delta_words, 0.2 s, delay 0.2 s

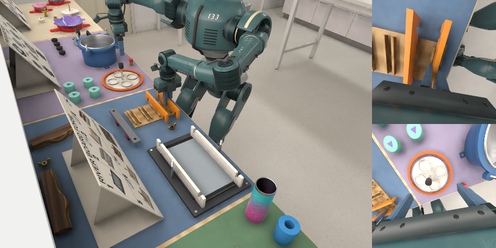R -292 562 1213, 0 100 0, -36 0 93, 110. L -49 698 976, 0 100 0, 84 0 54, 10. Base. Camera 733, 3 65 76, 100 -5 0

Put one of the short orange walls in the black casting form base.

R right 0 L right 7 up 33 near 15 tipaway 1 ccw 3 close 10 B500500500
